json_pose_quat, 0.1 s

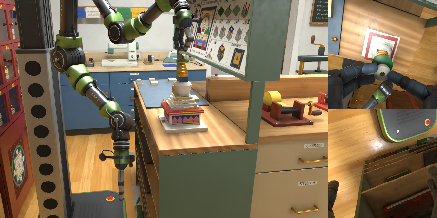R 229 -388 687, 8 20 -98, 19 96 21, 126, tips 0 -88 137, 12 87 138, -12 87 138. L 477 -264 1164, 3 -3 -100, 18 -98 4, 17, tips 0 17 129, 12 -15 131, -12 -19 131. Base. Camera 202 -1360 1277, 17 94 -30, 98 -18 1
{"right": {"position": [0.229, -0.388, 0.687], "rotation": [0.030, 0.101, 0.989, 0.103], "gripper": 0.126, "thumb": [0.000, -0.088, 0.137], "index": [0.012, 0.087, 0.138], "middle": [-0.012, 0.087, 0.138]}, "left": {"position": [0.477, -0.264, 1.164], "rotation": [0.017, 0.996, 0.090, 0.016], "gripper": 0.017, "thumb": [0.000, 0.017, 0.129], "index": [0.012, -0.015, 0.131], "middle": [-0.012, -0.019, 0.131]}, "base": [0.000, 0.000, 0.000]}

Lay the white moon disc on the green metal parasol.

{"right": {"position": [0.229, -0.388, 0.686]}, "left": {"position": [0.477, -0.264, 1.153], "gripper": 0.002, "thumb": [0.000, 0.010, 0.126], "index": [0.012, -0.012, 0.130], "middle": [-0.012, -0.012, 0.128]}}
